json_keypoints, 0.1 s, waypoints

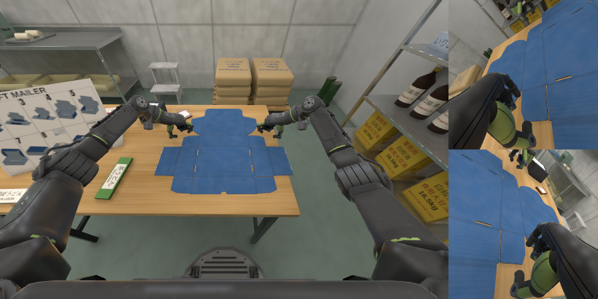R 620 -205 43, 4 11 -99, 39 91 12, 30, tips 16 16 107, 16 78 108, 6 44 74, -10 40 66, -22 39 60. L 621 196 43, 4 -12 -99, -37 92 -12, 29, tips 16 -16 107, 16 -78 108, 6 -44 74, -10 -40 66, -22 -39 60. Base. Head 0 49. Camera 102 0 537, 66 0 -75, 0 -100 0
{"right": {"points": [615.2, -218.8, 162.3, 610.2, -227.8, 40.2, 629.7, -182.5, 46.1], "thumb": [15.8, 16.2, 106.8], "index": [15.9, 78.1, 107.6], "middle": [6.1, 43.6, 74.2], "ring": [-9.7, 40.0, 65.9], "little": [-21.6, 38.8, 59.6]}, "left": {"points": [616.2, 210.4, 162.2, 611.9, 219.1, 40.1, 630.0, 173.5, 46.3], "thumb": [15.5, -16.2, 106.9], "index": [15.9, -77.7, 107.8], "middle": [6.1, -43.5, 74.2], "ring": [-9.8, -40.1, 66.2], "little": [-21.7, -39.1, 59.6]}, "base": [0.0, 0.0, 0.000], "head": [0.000, 0.851]}

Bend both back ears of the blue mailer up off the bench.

{"right": {"points": [615.3, -218.8, 139.1, 610.2, -227.9, 17.0, 629.8, -182.5, 23.0], "thumb": [15.7, 15.9, 106.6], "index": [15.7, 78.2, 107.7], "middle": [6.1, 43.9, 74.1], "ring": [-9.8, 40.2, 65.8], "little": [-21.2, 38.7, 59.7]}, "left": {"points": [615.4, 211.0, 140.0, 610.8, 219.1, 17.8, 629.3, 173.6, 24.2], "thumb": [15.7, -15.8, 106.2], "index": [15.7, -78.1, 107.7], "middle": [6.1, -43.6, 74.2], "ring": [-9.9, -40.1, 65.3], "little": [-21.5, -39.1, 59.7]}, "base": [-0.1, -0.7, -0.001], "head": [0.009, 0.848]}
